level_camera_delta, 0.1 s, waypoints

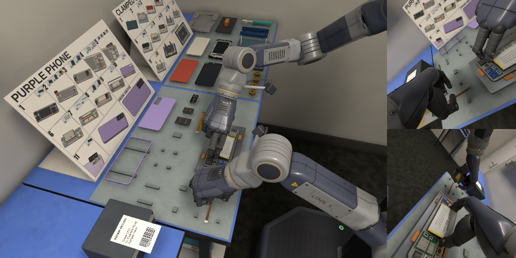R 53 591 536, -18 98 3, -30 -2 -95, 77, tips 15 0 125, 23 92 126, 6 92 125, -10 43 56, -22 42 51. L 26 602 365, 0 100 0, 96 0 -28, 7, tips 18 -31 106, 18 -62 108, 6 -44 74, -10 -40 66, -21 -39 60. Base. Camera 636, -2 71 71, 100 3 0

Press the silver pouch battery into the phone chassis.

R500503501500500500486t501516501i499492501m500491499r500499500l501499501 L500499500500500500499t500500500i500500500m500500501r500500500l499500500 B500500500
